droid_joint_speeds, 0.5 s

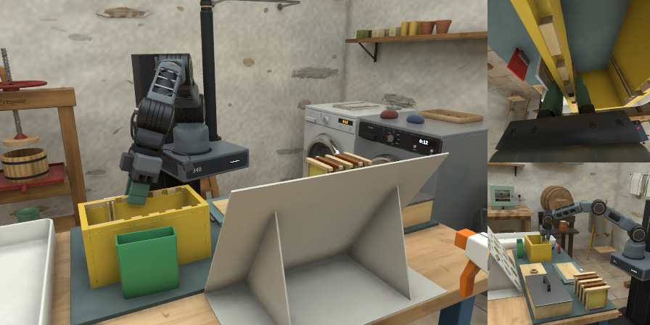R joints 35 54 57 -19 62 -108, 539 -410 132, -5 -32 -94, 98 -17 0, 24. Torso joints 492. Base. Camera 1306 -671 441, -77 57 -29, 60 80 -1

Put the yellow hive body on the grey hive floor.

[0.00, 0.05, 0.03, -0.02, -0.08, 0.03, 0.74, 0.000, 0.000, 0.000, 0.000]
